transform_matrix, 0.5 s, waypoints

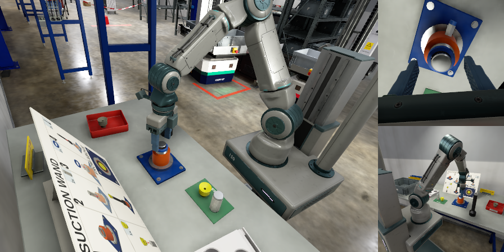R 459 -132 113, 0 1 -100, -81 -58 -1, 66. Base. Camera 674 352 569, -44 -68 -59, -87 47 11
matrix: 0.582 -0.813 0.004 0.459 -0.813 -0.582 0.010 -0.132 -0.005 -0.009 -1.000 0.113; gripper: 0.066
base: 0.000 0.000 0.000

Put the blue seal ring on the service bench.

matrix: 0.581 -0.814 0.006 0.459 -0.814 -0.581 0.010 -0.133 -0.005 -0.010 -1.000 0.097
